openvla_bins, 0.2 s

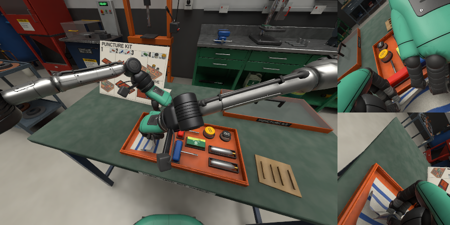R -49 90 411, 8 53 85, -94 -23 23, 0, tips 16 46 121, 22 57 125, 4 55 124, -13 54 123, -28 54 109. L -26 18 483, 1 72 69, -97 -15 17, 0, tips 15 -48 122, 20 -60 126, 4 -54 124, -13 -50 122, -28 -53 109. Base. Head 0 34. Camera 1263, 0 -72 -69

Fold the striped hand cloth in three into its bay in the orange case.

113 121 127 122 127 129 0 128 128 128 128 128 128 128 128 128 128 128 128 128 128 128 119 123 127 128 128 128 0 128 128 128 128 128 128 128 128 128 128 128 128 128 128 128 128 128 128 128 128
